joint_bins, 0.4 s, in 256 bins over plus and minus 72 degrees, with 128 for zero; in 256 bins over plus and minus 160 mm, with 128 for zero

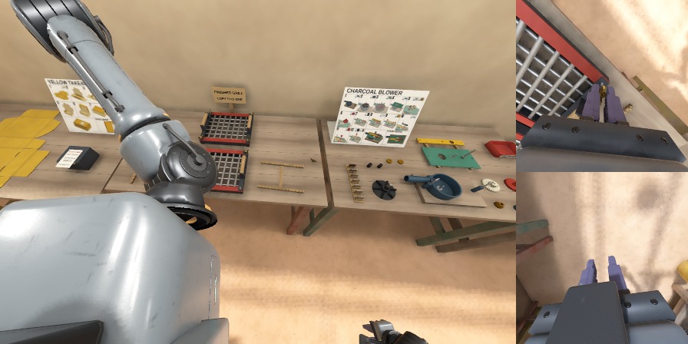R joints 59 11 -79 43 -69 -23 115, 554 -130 771, 0 -1 -100, 0 -100 1, 24. L joints 45 138 -147 125 0 -4 166, -151 491 908, 0 0 -100, -91 -41 0, 13. Torso joints 486. Base. Head 85 58. Camera 166 69 1605, 5 53 -85, 100 -9 0

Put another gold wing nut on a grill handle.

128 128 128 128 128 128 128 65 139 134 127 126 117 126 124 0 128 128 128 128 128 128
